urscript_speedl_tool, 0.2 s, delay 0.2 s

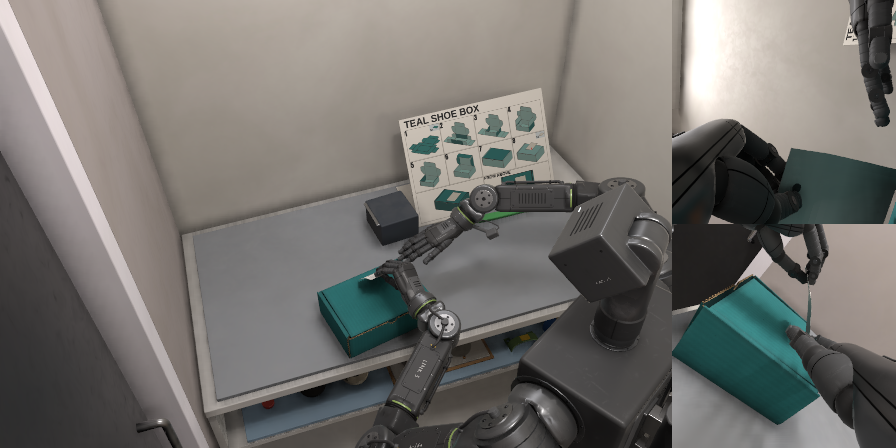R 142 1114 1079, -23 97 -8, -92 -24 -31, 25, tips 47 87 62, 22 120 82, 3 129 86, -15 122 82, -33 101 75. L 18 1034 973, -73 37 57, -8 79 -61, 0, tips 13 -36 103, 18 -46 104, 3 -41 105, -11 -40 101, -23 -42 92. Base. Camera 1203, -6 67 74, 100 9 0

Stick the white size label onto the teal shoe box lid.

speedl(in_tool([0.000, 0.000, 0.000, 0.00, 0.00, 0.00]), a=5) # right
rq_move(176) # right
set_thumb([0.000, 0.000, 0.000]) # right
set_index([0.000, 0.000, 0.000]) # right
set_middle([0.000, 0.000, 0.000]) # right
set_ring([0.000, 0.000, 0.000]) # right
set_little([0.000, 0.000, 0.000]) # right
speedl(in_tool([0.015, 0.038, -0.006, 0.00, 0.00, 0.00]), a=5) # left
rq_move(255) # left
set_thumb([0.000, 0.000, 0.000]) # left
set_index([0.000, 0.000, 0.000]) # left
set_middle([0.000, 0.000, 0.000]) # left
set_ring([0.000, 0.000, 0.000]) # left
set_little([0.000, 0.000, 0.000]) # left
set_base([0.000, 0.000, 0.00])
